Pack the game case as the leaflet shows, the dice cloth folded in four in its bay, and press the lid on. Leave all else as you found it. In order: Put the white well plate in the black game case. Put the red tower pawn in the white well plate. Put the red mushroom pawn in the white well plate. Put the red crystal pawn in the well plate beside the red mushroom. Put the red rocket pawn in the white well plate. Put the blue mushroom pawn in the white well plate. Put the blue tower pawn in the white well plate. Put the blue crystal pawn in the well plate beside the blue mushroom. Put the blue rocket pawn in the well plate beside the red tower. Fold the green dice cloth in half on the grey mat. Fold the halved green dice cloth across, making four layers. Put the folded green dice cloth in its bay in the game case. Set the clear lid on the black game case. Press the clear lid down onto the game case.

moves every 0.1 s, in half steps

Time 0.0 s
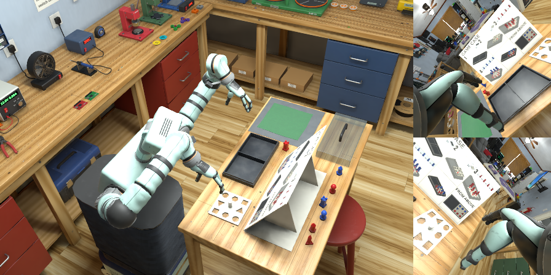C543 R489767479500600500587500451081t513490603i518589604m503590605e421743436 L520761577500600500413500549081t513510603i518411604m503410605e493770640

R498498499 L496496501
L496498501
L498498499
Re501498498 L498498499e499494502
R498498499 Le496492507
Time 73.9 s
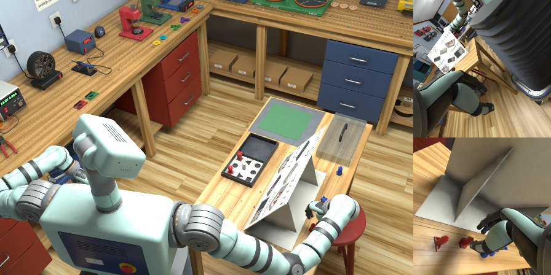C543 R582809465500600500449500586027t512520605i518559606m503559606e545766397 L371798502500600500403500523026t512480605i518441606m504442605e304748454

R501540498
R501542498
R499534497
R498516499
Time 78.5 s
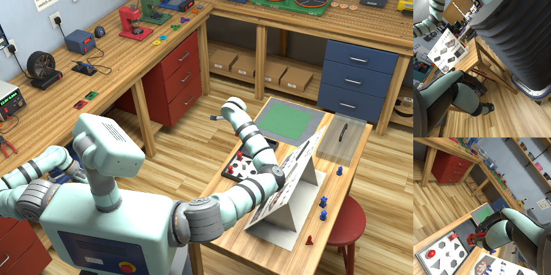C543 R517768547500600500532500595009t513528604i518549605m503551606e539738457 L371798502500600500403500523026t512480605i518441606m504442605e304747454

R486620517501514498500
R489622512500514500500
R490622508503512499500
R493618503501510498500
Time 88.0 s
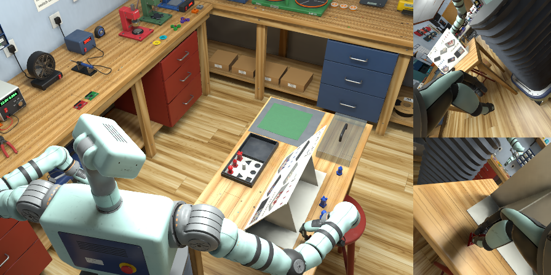C543 R577817452500600500407500538005t514529604i518544604m504551605e546765399 L371798502500600500403500523026t512480605i518441606m504442605e304748454

R498454499500504500500t500504499
R500424500500510500500
R500398500500518500500m500497499e519464462
R499382502500524500500t499504499i500498499e521456459
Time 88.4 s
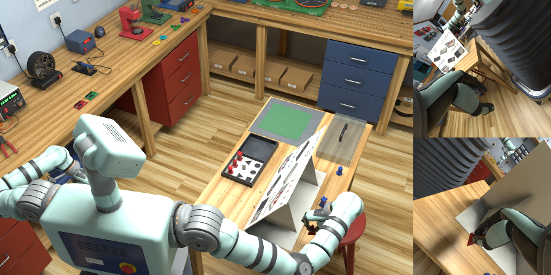C543 R577799452501600500412501547004t514530604i518544605m504551605e549760393 L372798502500600500403500523026t512480605i518441606m504442605e304747454

R497378505501528503500t499505499m500496499e523446463
R496378512501530503500i500498499e523442470
R496376519501532503500t500506498e522442479
R496378527501534503500t500506498m500495498
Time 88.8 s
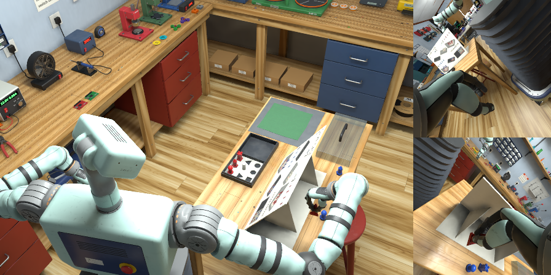C543 R577772456501600500425501567003t514531604i518542604m504551606e554747386 L371798502500600500403500523026t512480605i518441606m504442605e304748454

R495382535502536501500t500507498i500498500
R493388549502538501500t500506498
R487396561502538501500
R476408573502540501500
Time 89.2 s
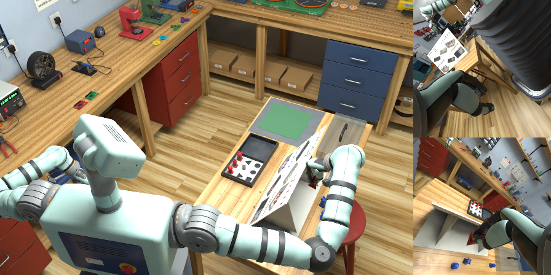C543 R574749468500600499448501585002t514532604i518542604m503551606e559733388 L372798502500600500403500523026t512480605i518441606m504442605e304748454

R462422583502542501500e515450537
R448440588503542499500e511458540
R435458591503542499500e509458543
R425478591503542499500e507464546
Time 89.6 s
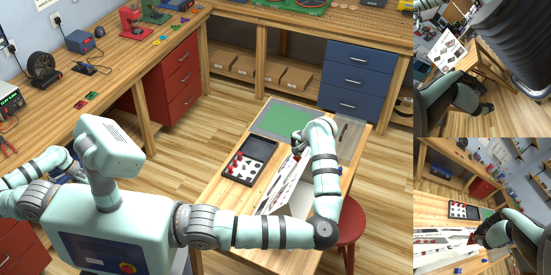C543 R562738487501600498478502597002t514532604i518542604m503551606e562721397 L371798502500600500403500523026t512480605i518441606m504442605e304747454

R420498591504542501500e505480559
R421514589504542501500t499505499m500494498e502502574
R422528587504542501500e496522590
R424540586504540501500e489534597
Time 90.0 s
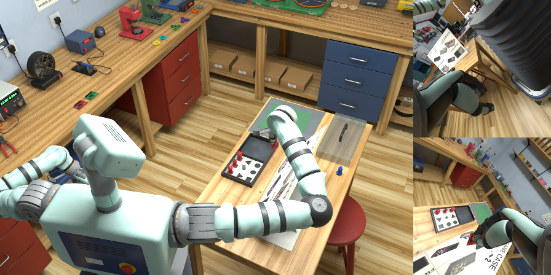C543 R544743507500600499510501599002t514531604i518541604m503550606e562720414 L371798502500600500403500523026t512480605i518441606m504442605e304747454

R426550582503540499500t499507498i499498499m501494497e480542598
R429558578503540499500e470546599
R433568573503538499500
R441582564503538499500
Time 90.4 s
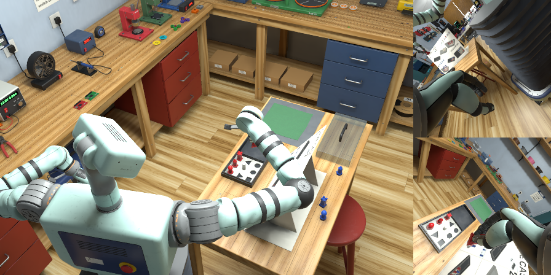C543 R529758524499600499539501592002t514531604i517541604m503550605e555730436 L371798502500600500403500523026t512480605i518441606m504442605e304747454

R448592554504536498500
R458602544501534498500
R467610533501534498500
R476614525501532498500
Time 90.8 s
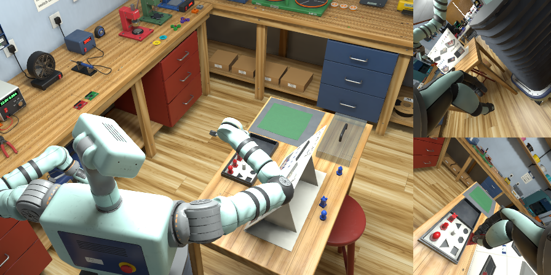C543 R521781533500600499563501578002t514531604i517541604m503550605e544742448 L371798502500600500403500523026t512480605i518441606m504442605e304747454

R481618516503530499500
R488614511503526499500
R492606504501522498500
R497586501501516498500
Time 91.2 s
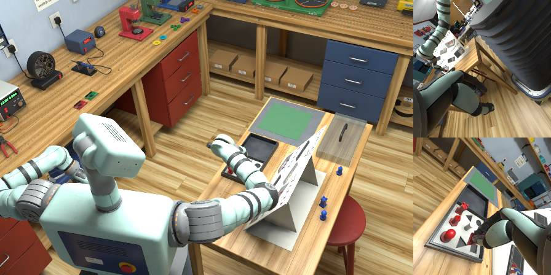C543 R518805536500600500576500565002t514531604i517541604m503550605e534754452 L371798502500600500403500523026t512480605i518441606m504442605e304747454

R498564499501508498500
R498538496
R501514496
Rt498504499i500499500
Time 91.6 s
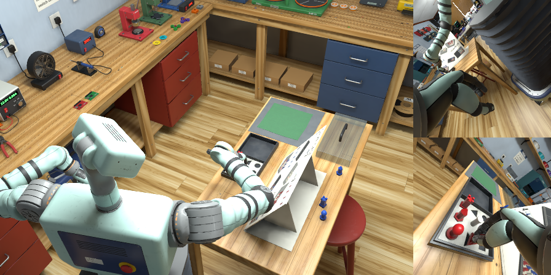C543 R518813536500600500578500563002t514531604i517541604m503550605e531758452 L371798502500600500403500523026t512480605i518441606m504442605e304747454

R499498497
Rm500495498
Rt498506498
hold
